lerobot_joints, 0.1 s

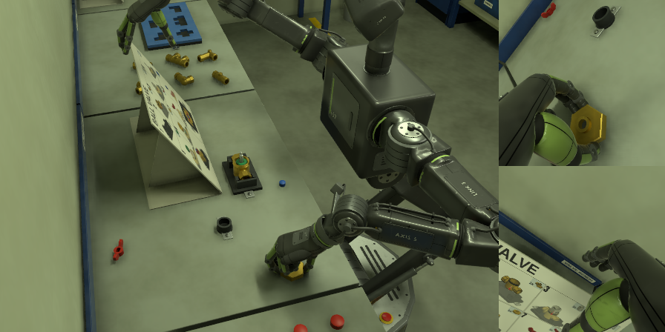R joints 120 30 -74 68 -100 99 -143, 560 -184 334, 0 0 -100, 100 0 0, 96, tips 15 -12 123, 21 106 124, 4 106 125, -13 107 122, -28 104 102. L joints 86 100 -85 134 82 -55 15, 351 333 15, 0 0 -100, -93 38 0, 46, tips 16 -17 124, 23 -79 125, 6 -78 125, -10 -40 62, -21 -39 57. Torso joints 306. Base. Camera 630 980 928, -20 -73 -66, -96 28 -1
{"right_j1.pos": 119.8, "right_j2.pos": 29.7, "right_j3.pos": -74.2, "right_j4.pos": 68.3, "right_j5.pos": -100.4, "right_j6.pos": 98.9, "right_j7.pos": -143.0, "right_grip.pos": 100, "right_thumb_x.pos": 15.0, "right_thumb_y.pos": -12.0, "right_thumb_z.pos": 123.1, "right_index_x.pos": 21.1, "right_index_y.pos": 105.6, "right_index_z.pos": 124.2, "right_middle_x.pos": 4.0, "right_middle_y.pos": 106.2, "right_middle_z.pos": 125.3, "right_ring_x.pos": -12.5, "right_ring_y.pos": 106.7, "right_ring_z.pos": 121.6, "right_little_x.pos": -28.1, "right_little_y.pos": 104.4, "right_little_z.pos": 102.2, "left_j1.pos": 86.3, "left_j2.pos": 99.6, "left_j3.pos": -84.7, "left_j4.pos": 134.2, "left_j5.pos": 82.4, "left_j6.pos": -54.9, "left_j7.pos": 15.2, "left_grip.pos": 48, "left_thumb_x.pos": 15.6, "left_thumb_y.pos": -17.4, "left_thumb_z.pos": 124.0, "left_index_x.pos": 23.2, "left_index_y.pos": -78.6, "left_index_z.pos": 125.2, "left_middle_x.pos": 6.3, "left_middle_y.pos": -78.3, "left_middle_z.pos": 124.9, "left_ring_x.pos": -9.7, "left_ring_y.pos": -40.4, "left_ring_z.pos": 62.4, "left_little_x.pos": -20.9, "left_little_y.pos": -39.2, "left_little_z.pos": 56.5, "t1.pos": 305.6, "forward.pos": 0.0, "left.pos": 0.0, "turn_left.pos": 0.0}

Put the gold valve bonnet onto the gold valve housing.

{"right_j1.pos": 119.7, "right_j2.pos": 29.7, "right_j3.pos": -74.2, "right_j4.pos": 68.3, "right_j5.pos": -100.4, "right_j6.pos": 98.9, "right_j7.pos": -143.0, "right_grip.pos": 100, "right_thumb_x.pos": 14.9, "right_thumb_y.pos": -11.9, "right_thumb_z.pos": 123.1, "right_index_x.pos": 21.1, "right_index_y.pos": 105.6, "right_index_z.pos": 124.3, "right_middle_x.pos": 3.9, "right_middle_y.pos": 106.2, "right_middle_z.pos": 125.3, "right_ring_x.pos": -12.6, "right_ring_y.pos": 106.7, "right_ring_z.pos": 121.6, "right_little_x.pos": -28.2, "right_little_y.pos": 104.3, "right_little_z.pos": 102.2, "left_j1.pos": 86.3, "left_j2.pos": 99.6, "left_j3.pos": -84.7, "left_j4.pos": 134.2, "left_j5.pos": 82.4, "left_j6.pos": -55.0, "left_j7.pos": 15.2, "left_grip.pos": 32, "left_thumb_x.pos": 16.6, "left_thumb_y.pos": -36.4, "left_thumb_z.pos": 120.9, "left_index_x.pos": 22.6, "left_index_y.pos": -67.8, "left_index_z.pos": 124.2, "left_middle_x.pos": 6.3, "left_middle_y.pos": -66.7, "left_middle_z.pos": 122.7, "left_ring_x.pos": -9.7, "left_ring_y.pos": -40.3, "left_ring_z.pos": 59.7, "left_little_x.pos": -19.9, "left_little_y.pos": -39.2, "left_little_z.pos": 54.9, "t1.pos": 305.6, "forward.pos": 0.0, "left.pos": 0.0, "turn_left.pos": 0.0}
